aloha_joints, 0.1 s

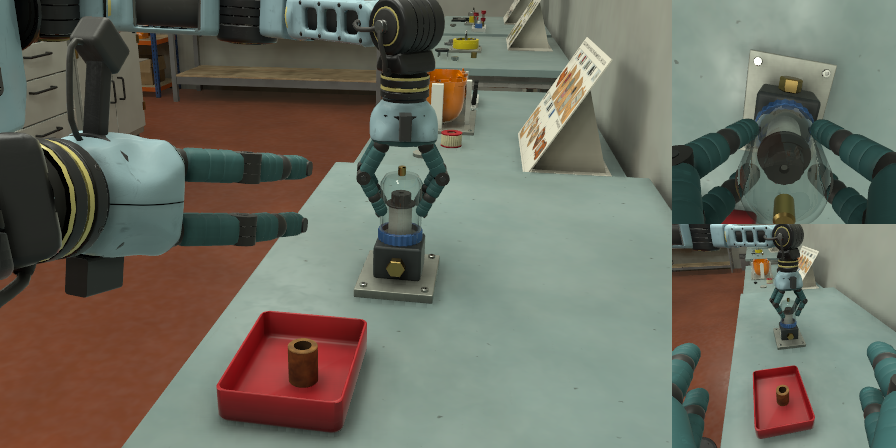R joints 57 35 -28 62 121 -92 18, 573 -167 263, -2 97 -24, 100 2 -1, 112, tips 19 -66 131, 19 66 131, -19 66 131, -19 -66 131. L joints 84 42 -84 71 -95 91 49, 576 277 110, 0 0 -100, 94 35 0, 35, tips 18 26 130, 19 -25 130, -19 -26 130, -19 26 130. Torso joints 722. Base. Camera 834 -560 410, -36 86 -35, 92 38 0
[1.467, 0.731, -1.459, 1.237, -1.660, 1.585, 0.854, 0.31, 0.018, 0.026, 0.130, 0.019, -0.025, 0.130, -0.019, -0.026, 0.130, -0.019, 0.026, 0.130, 0.992, 0.611, -0.491, 1.074, 2.112, -1.601, 0.315, 1.00, 0.019, -0.066, 0.131, 0.019, 0.066, 0.131, -0.019, 0.066, 0.131, -0.019, -0.066, 0.131, 0.722, 0.000, 0.000, 0.000]

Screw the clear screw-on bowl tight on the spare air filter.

[1.470, 0.734, -1.465, 1.242, -1.654, 1.581, 0.224, 0.18, 0.018, 0.016, 0.128, 0.019, -0.009, 0.125, -0.019, -0.009, 0.125, -0.019, 0.008, 0.125, 0.990, 0.613, -0.491, 1.076, 2.112, -1.601, 0.316, 1.00, 0.019, -0.066, 0.131, 0.019, 0.066, 0.131, -0.019, 0.066, 0.131, -0.019, -0.066, 0.131, 0.722, 0.000, 0.000, 0.000]
